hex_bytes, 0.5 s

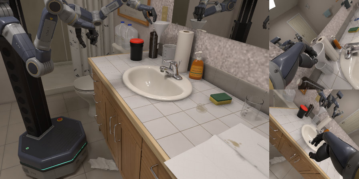R -220 249 899, 11 99 11, 71 -16 69, 30, tips 15 24 124, 24 69 125, 6 70 125, -10 40 66, -22 39 59. L 129 205 1338, 42 91 -7, -89 42 20, 0, tips 15 -41 124, 24 -55 125, 6 -54 126, -10 -43 56, -22 -42 51. Camera 1324, 2 49 87, 100 -3 0

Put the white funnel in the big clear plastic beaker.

80B56483C8C97D58B2AFA8008008008008008008008008008008008008008008005634B0A1E75A71C555FFF800800800800800800800800800800800800800800800
